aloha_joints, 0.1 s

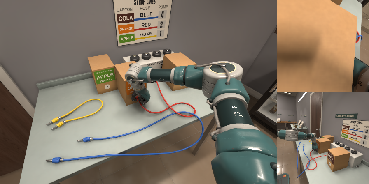R joints 92 45 -106 83 -101 81 -36, 612 -249 888, 21 37 -91, -15 -90 -40, 3, tips 16 34 105, 19 58 106, 7 45 63, -10 43 56, -22 41 51. Torso joints 681. Base. Head -24 40. Camera 128 -39 1412, 69 -31 -65, -41 -91 0
[1.606, 0.787, -1.854, 1.450, -1.767, 1.418, -0.625, 0.03, 0.016, 0.034, 0.105, 0.019, 0.058, 0.106, 0.007, 0.045, 0.063, -0.010, 0.043, 0.056, -0.022, 0.041, 0.051, 0.681, 0.000, 0.000, 0.000, -0.426, 0.706]

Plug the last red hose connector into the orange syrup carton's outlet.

[1.586, 0.817, -1.811, 1.417, -1.698, 1.367, -0.695, 0.00, 0.022, 0.053, 0.096, 0.024, 0.038, 0.093, 0.007, 0.045, 0.062, -0.010, 0.043, 0.055, -0.021, 0.041, 0.052, 0.681, 0.000, 0.000, 0.000, -0.424, 0.707]
